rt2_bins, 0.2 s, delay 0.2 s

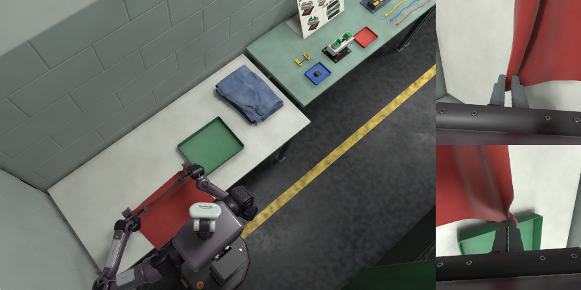R 461 -175 150, 50 1 -87, 87 1 50, 2. L 453 240 149, 50 0 -86, -86 -1 -50, 9. Base. Camera -140 115 2206, 27 -24 -93, -64 -77 1

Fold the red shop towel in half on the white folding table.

0 141 128 127 128 132 128 242 144 129 127 128 131 128 241 128 128 128
